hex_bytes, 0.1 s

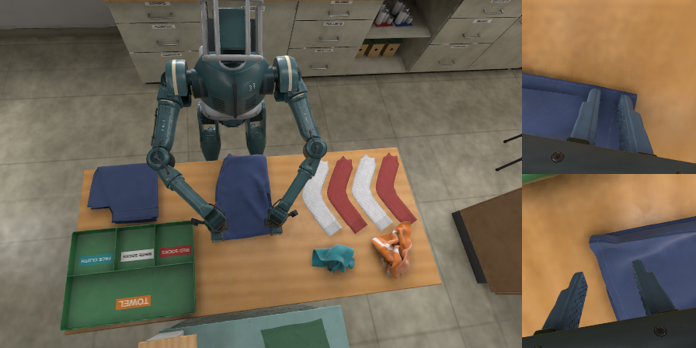R -80 1221 240, 0 100 0, -12 0 99, 50. L 157 1306 285, 0 100 0, 12 0 -99, 20. Base. Camera 1323, 7 92 38, 100 -8 0

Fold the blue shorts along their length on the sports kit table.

8008008008008008008B180E80F805800800800D16800800800
